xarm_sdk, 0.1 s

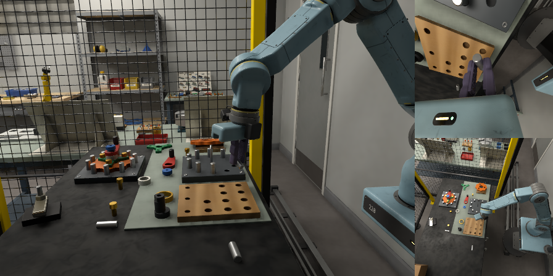R 576 21 78, 11 -2 -99, -84 -54 -8, 13. Base. Camera 685 692 318, -5 -96 -27, -100 6 -3
arm.set_servo_cartesian([576.2, 20.6, 77.9, -175.7, -4.5, -57.4])
arm.set_gripper_position(149)
base.move(0.0, 0.0, 0.0)

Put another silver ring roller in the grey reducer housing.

arm.set_servo_cartesian([571.1, 8.4, 81.0, -175.1, -10.8, -56.0])
arm.set_gripper_position(1)
